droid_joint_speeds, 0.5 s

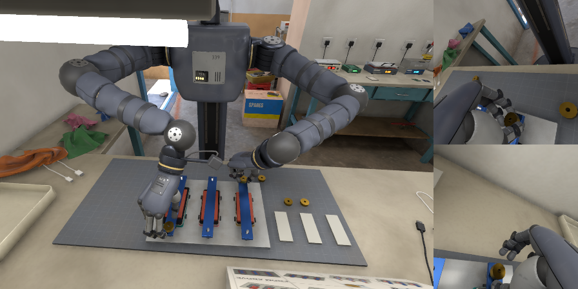R joints 90 18 -105 88 53 -80 102, 619 -66 76, 0 0 -100, 91 -41 0, 39, tips 15 20 124, 24 73 125, 6 74 125, -10 40 66, -22 39 59. L joints 75 42 -85 94 116 -81 -87, 445 131 62, 0 -1 -100, 70 72 -1, 10, tips 28 -34 123, 26 -65 126, 5 -54 123, -10 -41 57, -22 -41 52. Torso joints 655. Base. Camera 899 58 533, -80 -2 -60, -4 100 2

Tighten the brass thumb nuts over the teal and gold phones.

[-0.01, -0.02, 0.00, -0.03, 0.00, 0.01, -0.01, 0.59, 0.000, 0.000, 0.000, 0.000, 0.000, 0.000, 0.000, 0.000, 0.000, 0.000, 0.000, 0.000, 0.000, 0.000, 0.000, 0.01, -0.14, -0.01, -0.14, -0.02, -0.27, -0.36, 1.00, 0.013, -0.004, -0.001, -0.001, -0.001, 0.002, 0.001, 0.006, -0.002, 0.000, -0.003, -0.002, -0.001, -0.002, -0.002, 0.001, 0.000, 0.000, 0.000]
